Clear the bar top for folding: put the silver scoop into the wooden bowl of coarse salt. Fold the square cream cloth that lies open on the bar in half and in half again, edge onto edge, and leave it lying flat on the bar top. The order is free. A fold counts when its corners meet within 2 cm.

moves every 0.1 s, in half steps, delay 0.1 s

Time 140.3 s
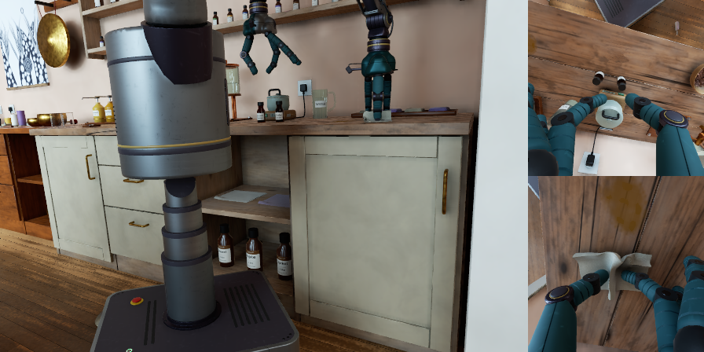C512 R612525616500600499528501596026t500469731i537645721m500524733r463643723e548374551 L499470686500600500404500530040t500535732i537336706m500467735r463336707e431304646

Ri500508495m500502501r500512490
Ri500507495r500508493
Ri500506496m500503501r500508493
Ri500504497r500509492
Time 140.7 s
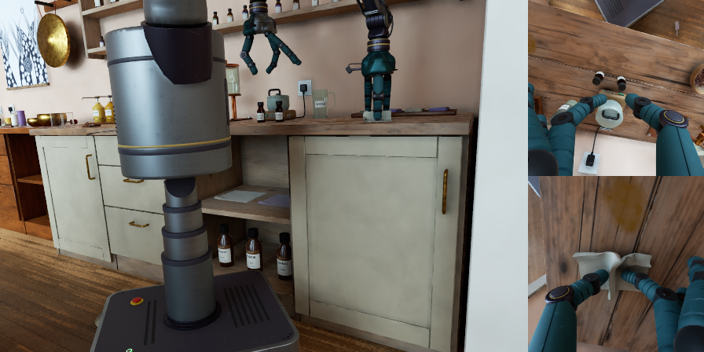C512 R612525616500600498528502596027t500469731i537653716m500524733r463651718e548374551 L499470686500600500404500530040t500535732i537336706m500467735r463336707e431304646

Ri500504497
Rr500509493
Ri500502498
Ri500502498
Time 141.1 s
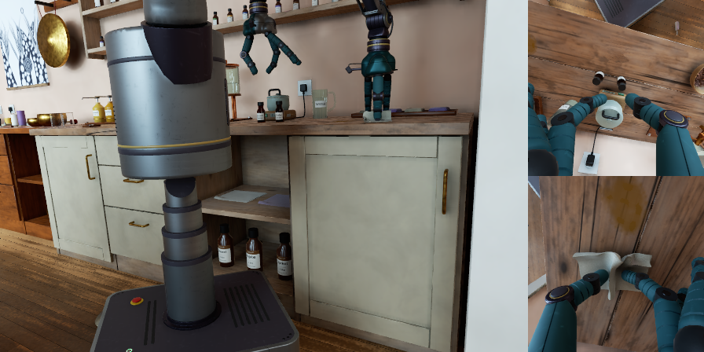C512 R612525616500600498528502596027t500469731i537658712m500524733r463655715e548374551 L499470686500600500404500530040t500535732i537336706m500467735r463336707e431304646

Rr500505496
Rt500505499i500499500m500494499r500502498
R497506497t500515495i500493506m500480492r500498502
Rt500524491i500490508m500466485r500493506
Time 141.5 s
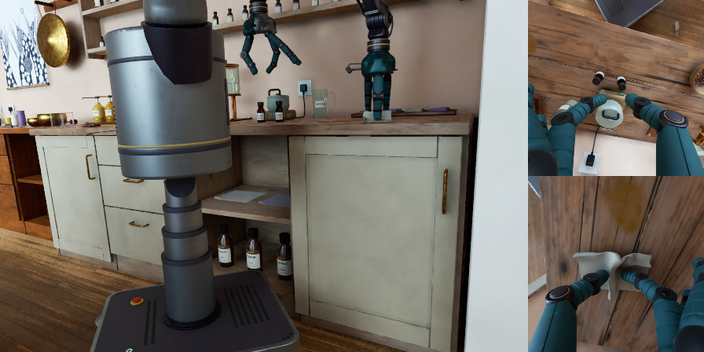C512 R612525616500600498527502596015t500473730i537657712m500517731r463660711e548374551 L499470686500600500404500530040t500535732i537336706m500467735r463336707e431304646

Rt500525490i500490507m500468484r500490508
Rt500520493i500489507m500476489r500490508
Ri500489507r500490507
Ri500489507m500475488r500492505
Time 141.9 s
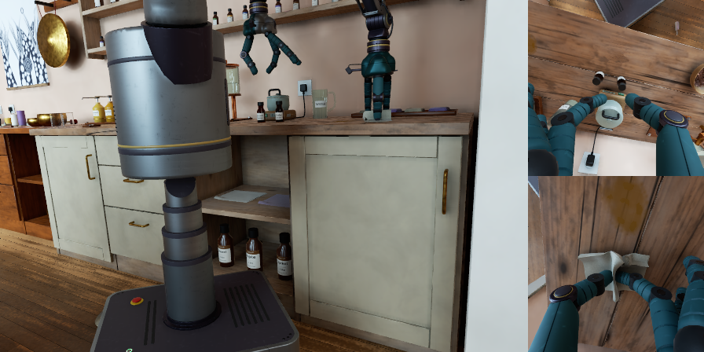C512 R612525616500600498527502596000t500481728i537643722m500509728r463648720e548374551 L499470686500600500404500530040t500535732i537336706m500467735r463336707e431304646

Rt500520491i500489506m500473487r500494504
Rt500521491i500489506r500493504
Ri500490505r500492505
Ri500492504
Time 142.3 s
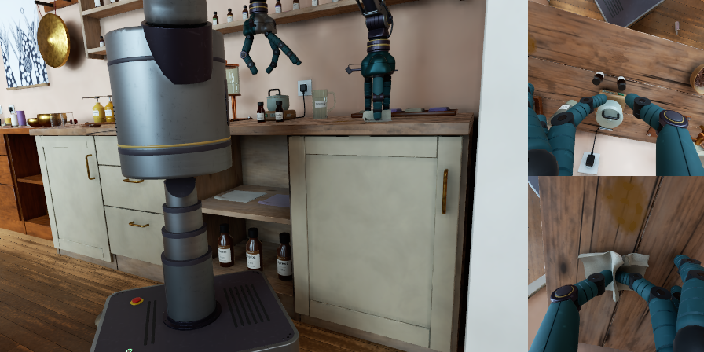C512 R612525616500600498527502596000t500481729i537631729m500509728r463640725e548374551 L499470686500600500404500530040t500535732i537336706m500467735r463336707e431304646

R498504498r500495503
Rm500472486
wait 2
R497506497t500522491r500499500
hold
Rr500498500
Rr500497501
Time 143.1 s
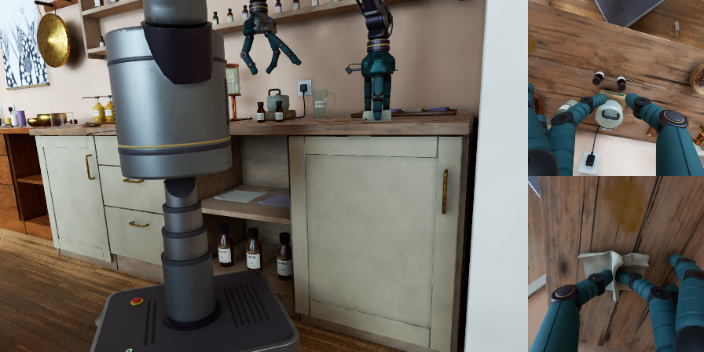C512 R612525616500600498527502596000t500481729i537625732m500509729r463631729e548374551 L499470686500600500404500529040t500535732i537336706m500467735r463336707e431304646

Rt500522490i500499500m500471486r500495502
R498496500r500494502
R501476504504500501500r500495502
R503456512t500523490m500471485
R506440517506500499500
R505440523508500498500
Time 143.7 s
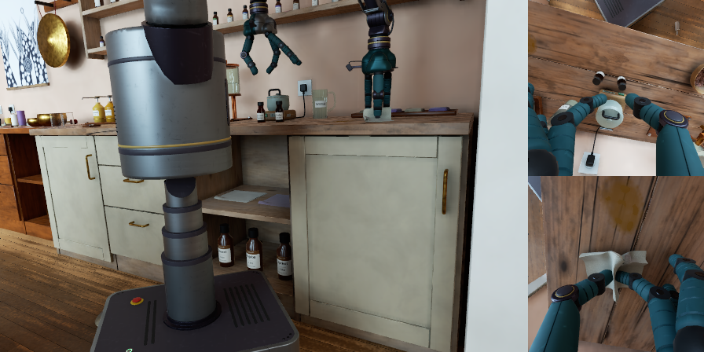C512 R613521617499600499527501596000t500481730i537624732m500508729r463625732e548372550 L500471686500600500404500529040t500535732i537336706m500467735r463336707e431304646

R506444525508502498500m500470484
R508448529508502498500t500524489
R509450531508500498500
R508454525506500499500
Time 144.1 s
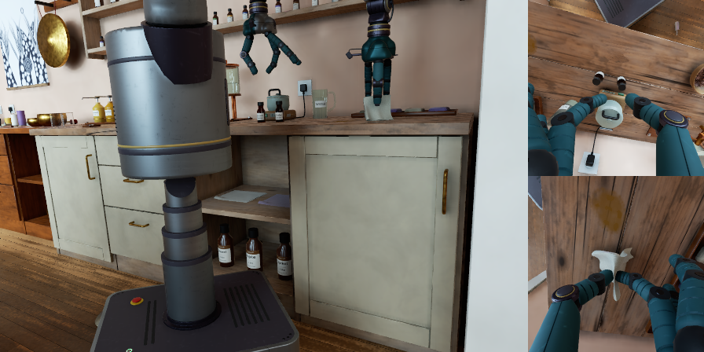C512 R614509623501600505528495596000t500481730i537624732m500509729r463625732e546366548 L499470685500600500404500529040t500535732i537336706m500467735r463336707e431304646

R506462519506500499500
R503476512
R500488502
hold
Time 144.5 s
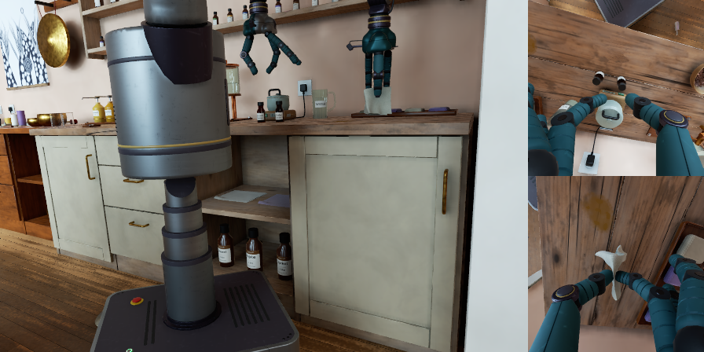C512 R616502629502600509528491596000t500481730i537624732m500509729r463625732e546364548 L499470686500600500404500530040t500535732i537336706m500467735r463336707e431304646

hold
hold
hold
hold
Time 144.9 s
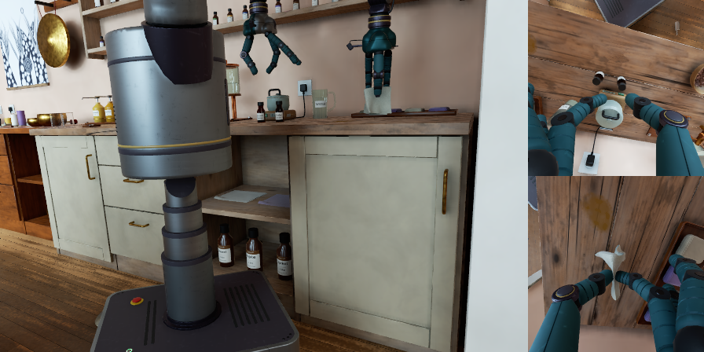C512 R616502629502600509528491596000t500481730i537624732m500509729r463625732e546364548 L499470686500600500404500529040t500535732i537336706m500467735r463336707e431304646

hold
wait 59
R496498493510500498500
R495502487517500494500
R495504477525500492500
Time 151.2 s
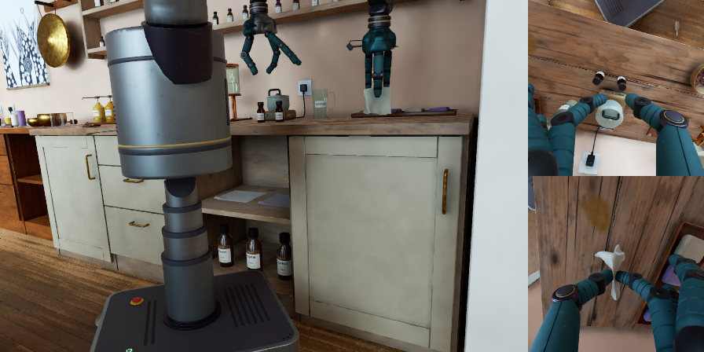C512 R616502628503599512528487595000t500481730i537624732m500509729r463624732e546363546 L500471686500600500404500530040t500535732i537336706m500467735r463336707e431304646

R490504475531500491500
R490504474535500490500
R490508474535500490500
R491512469533500493500
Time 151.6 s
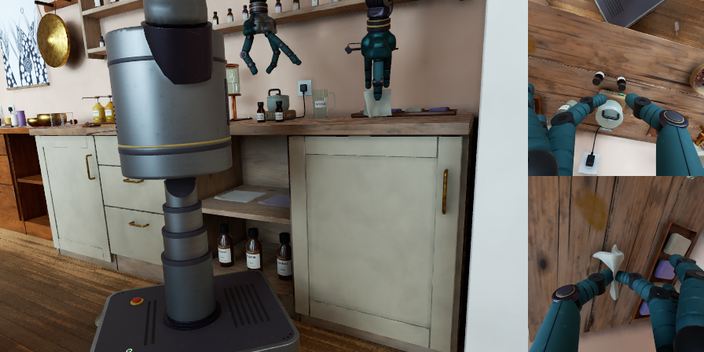C512 R615504624511594534526465590000t500481730i537624732m500509730r463624732e548355529 L499470685500600500404500529040t500535732i537336706m500467735r463336707e431304646

R490516465531500493500
R489524457527500494500
R483530451522500497500
R482532447514500499500
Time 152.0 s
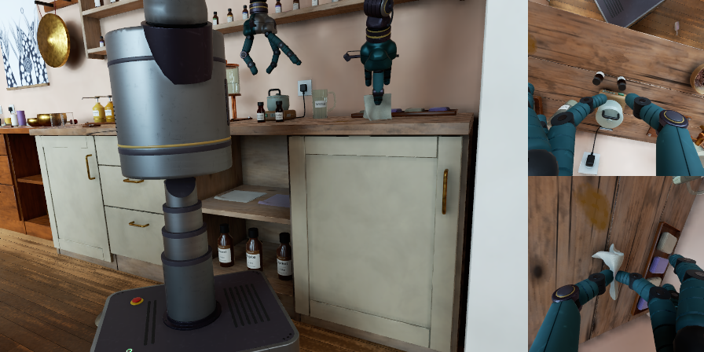C512 R613509618517584551523446581000t500481730i537624732m500509730r463624732e554356509 L500470686500600500404500530040t500535732i537336706m500467735r463336707e431304646

R482530445
R481526443505498503500
R481522443
R484520446500500502500
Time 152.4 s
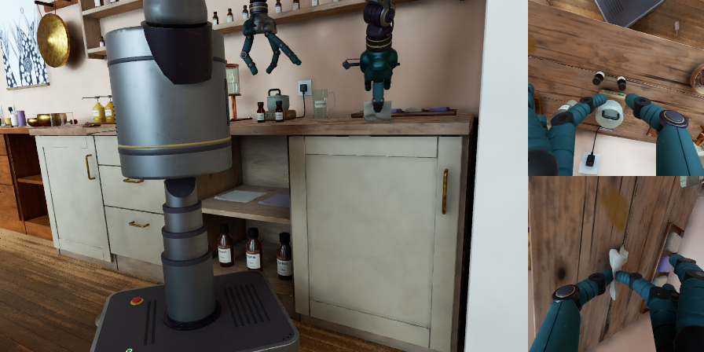C512 R609516606517582555522442578000t500481730i537624732m500509730r463624732e557362493 L499470686500600500404500530040t500535732i537336706m500467735r463336707e431304646

R486516456
R488512464
R491508469
R492504481
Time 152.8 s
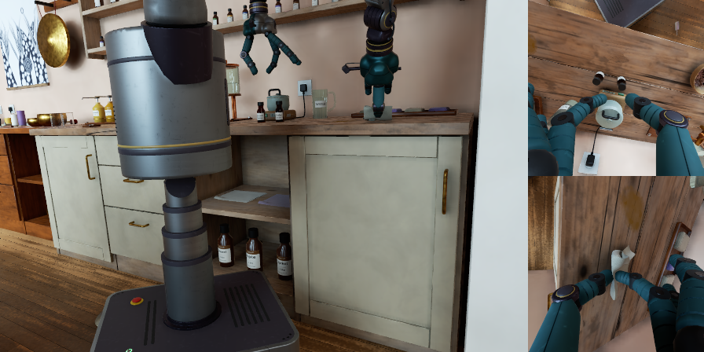C512 R607520597517582555523442578000t500481730i537624732m500509730r463624732e557364485 L499470686500600500404500530040t500535732i537336706m500467735r463336707e431304646

hold
hold
hold
R500496498
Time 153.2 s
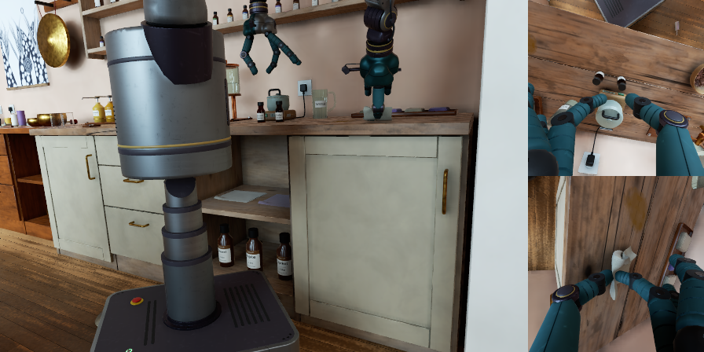C512 R606520596516582555523442578000t500481730i537624732m500509730r463624732e557364483 L499470686500600500404500529040t500535732i537336706m500467735r463336707e431304646

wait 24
Rm500469484
Rt500519492i500508497m500476489r500507497
Rt500506498i500521489m500494498r500524487
Rt500496501i500533480m500510503r500526485
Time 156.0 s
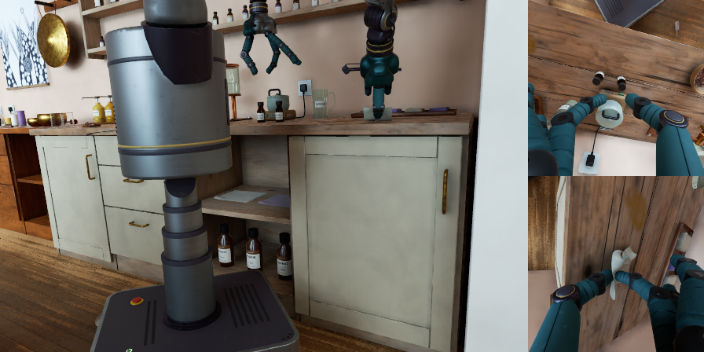C512 R606520596516582555523443579000t500481730i537633728m500509730r463634728e557364484 L499470686500600500404500530040t500535732i537336706m500467735r463336707e431304646

Rt500493502i500527482m500514505r500521486
Rt500492502i500519485m500515505r500519485
Rt500495501m500507502r500514489
Rt500498500
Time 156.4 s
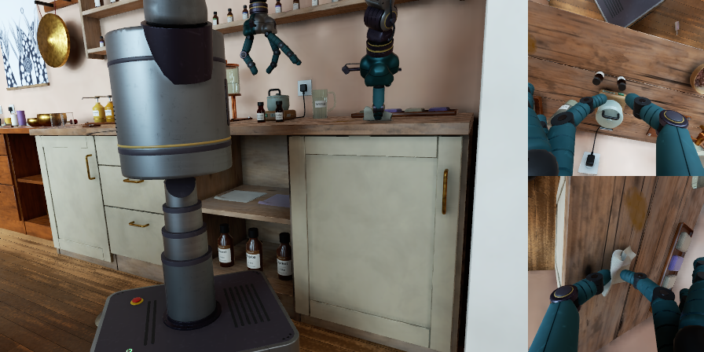C512 R606520596516582555523442579021t500474732i537662708m500524735r463662709e557364483 L499470686500600500404500530040t500535732i537336706m500467735r463336707e431304646

hold
Rm500499500
hold
Rt500498500m500502500
R497496497492500502500t500493500m500508500
R497496495481500506500t500491500m500510500
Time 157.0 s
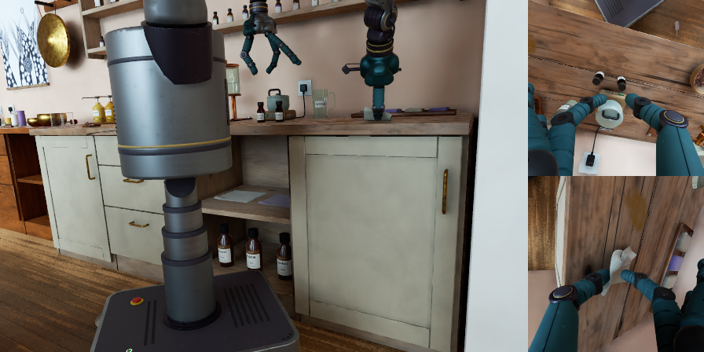C512 R606521595516582555523443579023t500473732i537664706m500524735r463664707e557363486 L499470686500600500404500529040t500535732i537336706m500467735r463336707e431304646

R497494495475500508500
R497494495473500508500
R496494493471500507500m500501500
R496494491471500507500
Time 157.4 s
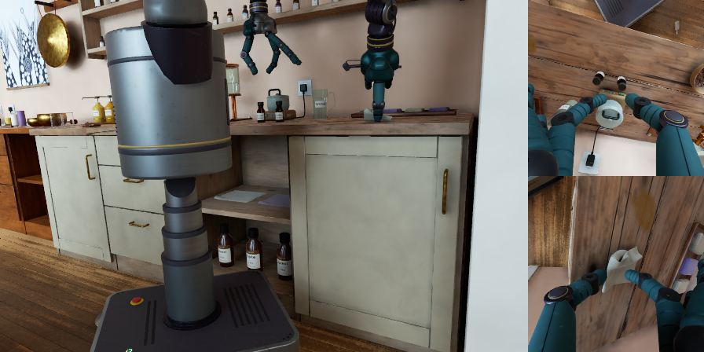C512 R606520594512590543525456586039t500465732i537664706m500533735r463664707e554357498 L500470686500600500404500530040t500535732i537336706m500467735r463336707e431304646

R495494487471500507500
R494496483471500507500
R493496477479500505500 L499496496
R490496472
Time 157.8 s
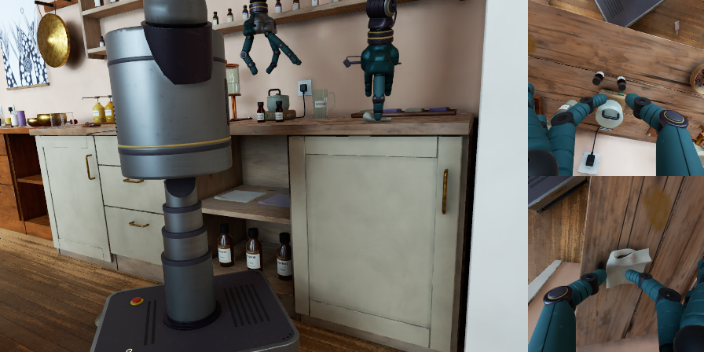C512 R605520591506597525527475593040t500465732i537664706m500533735r463664707e550352516 L499470686500600500404500529040t500535732i537336706m500467735r463336707e431304646

R489498459
R487496458
R486476466
R494450481
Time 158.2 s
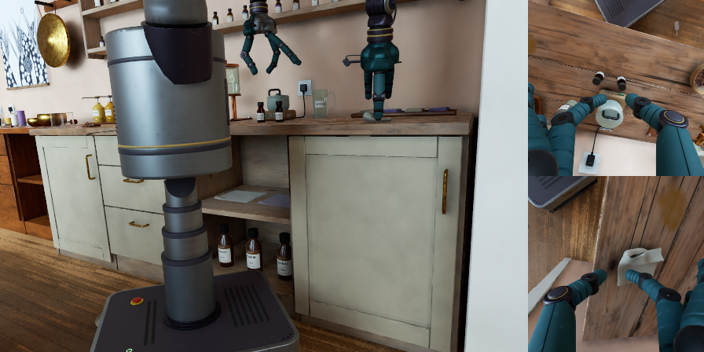C512 R603520583506598521528479594040t500465732i537664706m500533735r463664707e548347514 L499470685500600500404500529040t500535732i537336706m500467735r463336707e431304646

R504430507492498502500
R513424532485498505500 L498496498
R523438558479500509500
R531460575475500508500 L498498498
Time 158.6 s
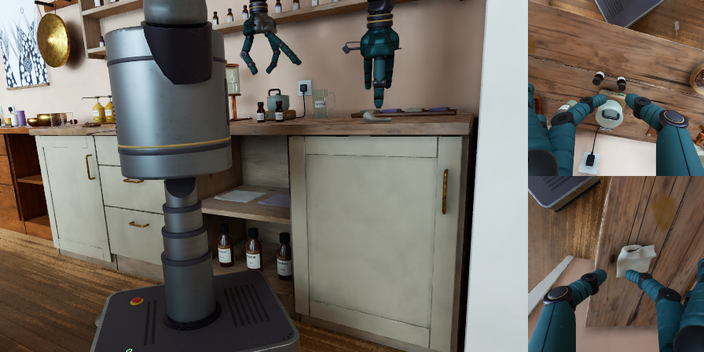C512 R604506586505599515527484595040t500465732i537664706m500533735r463664707e543342520 L499470685500600500404500529040t500535732i537336706m500467735r463336707e431304646

R528480570477500507500
R520486551482500504500
R510492525492500500500
R501494506 L499494494
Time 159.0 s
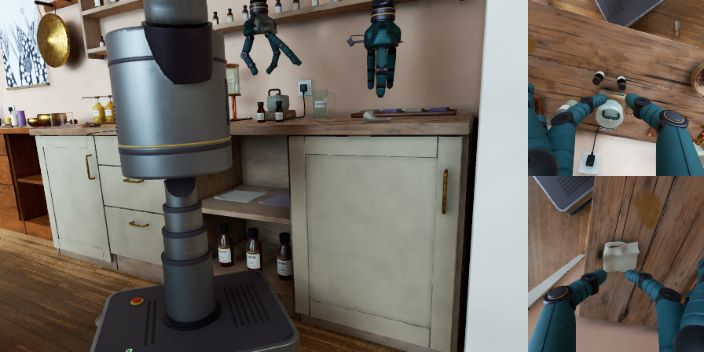C512 R609502598499600501528499596040t500465732i537664706m500533735r463664707e544350534 L500471686500600500404500530040t500535732i537336706m500467735r463336707e431304646

L499494494
hold
hold
L498498498
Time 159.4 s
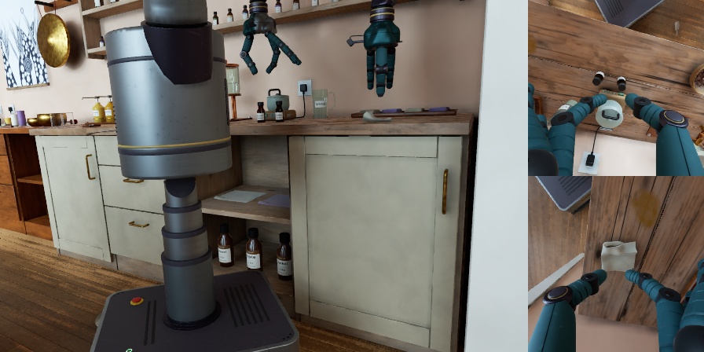C512 R610502599500600500528500596040t500465732i537664706m500533735r463664707e543350536 L499470685500600500404500529040t500535732i537336706m500467735r463336707e431304646

hold
R502498498
hold
L500496498
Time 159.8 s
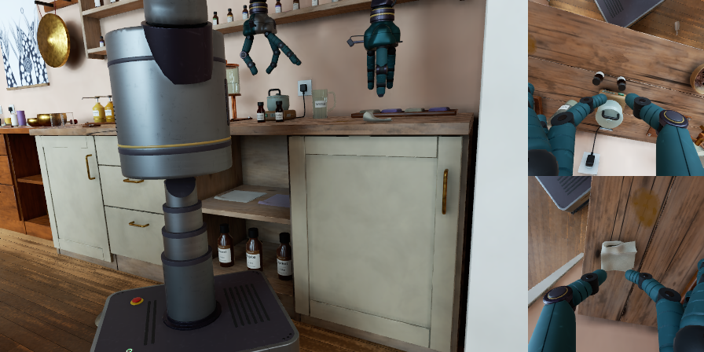C512 R610502599500600500528500596040t500465732i537664706m500533735r463664707e543350536 L499471685500600500404500530040t500535732i537336706m500467735r463336707e431304646

hold
hold
R484510500t500504500m500495500
R468524503m500494500
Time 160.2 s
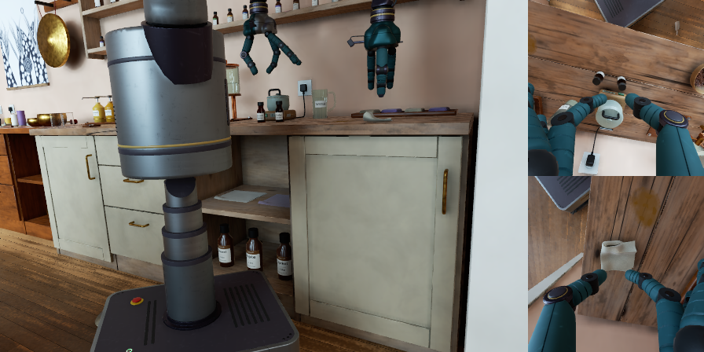C512 R610502599500600500528500596039t500465732i537664706m500533735r463664707e543350536 L500470686500600500404500530040t500535732i537336706m500467735r463336707e431304646

R458534505t500504500
R458534505t500504500m500495500
R468534503t500504500m500496500
R480532500t500504501
